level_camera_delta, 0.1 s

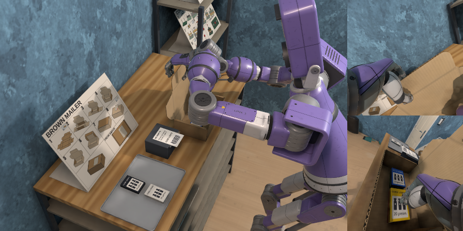R 136 1207 1352, -1 100 0, -77 0 -63, 0, tips 15 55 119, 22 46 124, 6 50 124, -13 50 122. L 15 976 1305, -19 98 8, 89 20 -41, 40, tips 15 -18 124, 21 -72 125, 4 -73 125, -12 -73 122. Base. Camera 2067, 0 68 73, 100 0 0

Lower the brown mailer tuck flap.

R502506499500500499501t505527482i497480489m499488494r500501500 L500500500500500500492t500495500i500505500m500504500r500505500
